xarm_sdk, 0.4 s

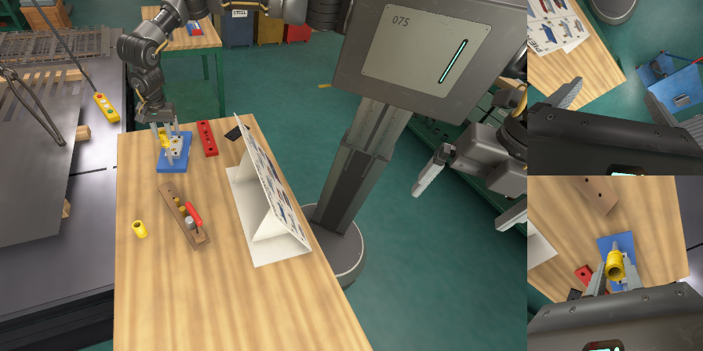R 391 -642 1021, 0 0 -100, 53 -85 0, 30. L 511 132 1326, -1 0 -100, 0 100 0, 110. Base. Camera 860 -42 1635, -60 -27 -76, -47 88 6
right.set_servo_cartesian([390.8, -642.3, 1021.0, -180.0, 0.0, 32.1])
right.set_gripper_position(230)
left.set_servo_cartesian([510.6, 131.6, 1326.1, -180.0, -0.3, -179.8])
left.set_gripper_position(850)
base.move(0.0, 0.0, 0.0)

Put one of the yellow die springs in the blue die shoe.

right.set_servo_cartesian([390.7, -641.8, 1015.4, -180.1, 0.1, 32.0])
right.set_gripper_position(185)
left.set_servo_cartesian([510.4, 131.8, 1326.1, -180.0, -0.3, -179.8])
